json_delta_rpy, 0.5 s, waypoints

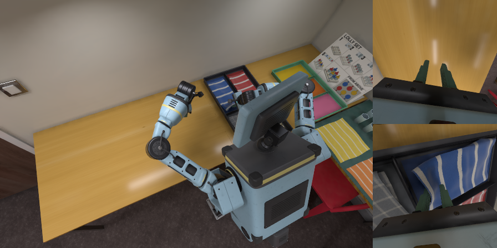R 537 -148 855, 42 0 -91, 91 -1 42, 24. L 522 224 1001, 0 0 -100, -97 26 0, 30. Base. Camera 18 487 1943, 41 -22 -89, -41 -91 4

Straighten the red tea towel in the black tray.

{"right": {"position": {"x": -9.6, "y": -5.5, "z": 49.9}, "rotation": {"roll": -0.3, "pitch": 2.1, "yaw": 0.0}, "grip": 0.29}, "left": {"position": {"x": -0.1, "y": 0.0, "z": 0.1}}, "base": {"forward": -0.1, "left": 0.1, "turn_left": 0.0}}
